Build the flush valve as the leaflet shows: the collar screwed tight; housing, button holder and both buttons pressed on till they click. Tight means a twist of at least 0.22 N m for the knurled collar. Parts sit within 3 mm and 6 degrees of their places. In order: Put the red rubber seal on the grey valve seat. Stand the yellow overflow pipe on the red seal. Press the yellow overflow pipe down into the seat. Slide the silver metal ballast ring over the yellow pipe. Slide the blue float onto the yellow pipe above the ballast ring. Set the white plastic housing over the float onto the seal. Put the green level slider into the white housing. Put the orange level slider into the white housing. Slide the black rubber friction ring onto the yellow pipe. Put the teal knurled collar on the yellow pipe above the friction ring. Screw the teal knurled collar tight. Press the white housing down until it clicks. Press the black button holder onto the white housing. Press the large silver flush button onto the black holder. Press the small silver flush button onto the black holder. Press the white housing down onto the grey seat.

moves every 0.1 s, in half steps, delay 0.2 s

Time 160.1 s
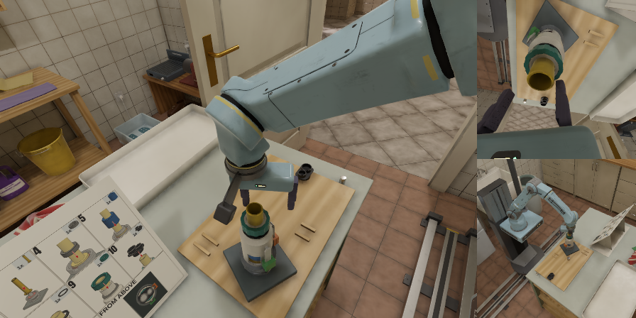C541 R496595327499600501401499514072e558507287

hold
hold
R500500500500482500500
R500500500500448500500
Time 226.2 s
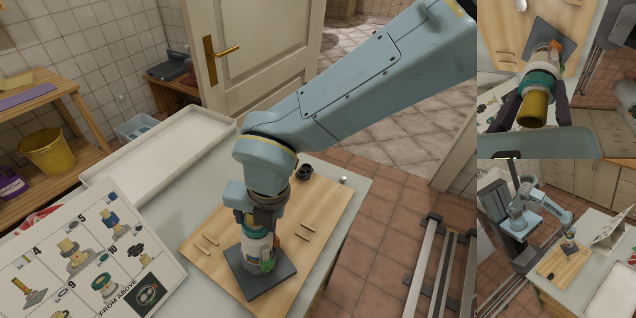C541 R505603319500600500595500470053e570505303

R499502494500528502500
R499502494500528502500
R497502495500528502500
R497502495500526502500
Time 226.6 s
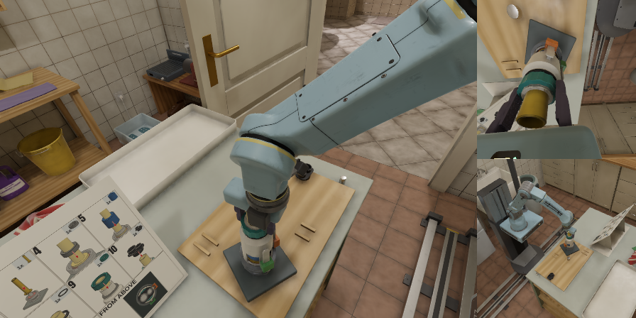C541 R505603317500600500587500450053e569505300

R497502495500526502500
R497502497500528502500
R497502497500528502500
R495504497500528502500
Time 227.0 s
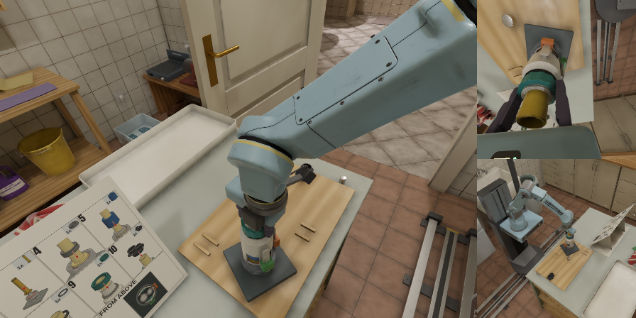C541 R504603316500600500575500434053e568505298

R493504498500528502500
R493502498500524502500
R496502499500516502500
R496502501500510502500
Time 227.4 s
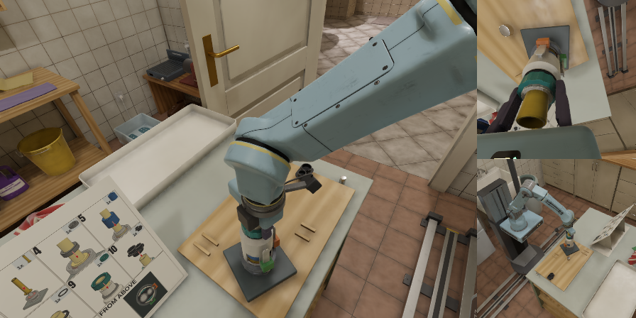C541 R503603315500600500558500418053e566505297

R498502500500510502500
R498502500500510502500
R498502500500510502500
R498502500500514502500
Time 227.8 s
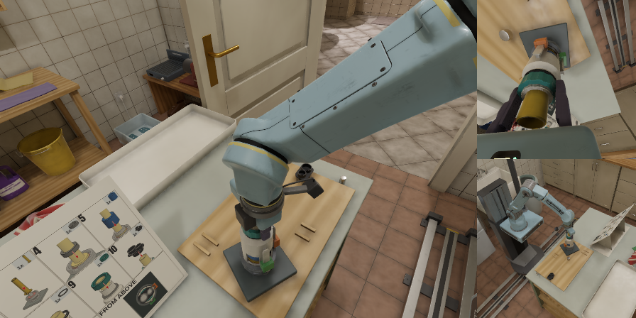C541 R502603315500600500551500414053e566505296

R498502499500520502500
R496502499500526500500
R496502499500528500500
R498502499500524500500
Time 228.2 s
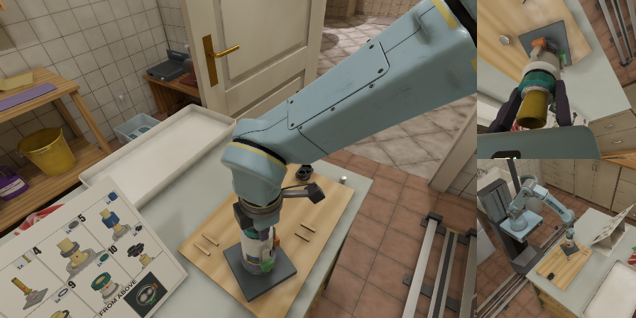C541 R502604315500600500539500408053e565505295

R498502500500516500500
R500502500500512500500
R500502500500510500500
R500502500500510500500
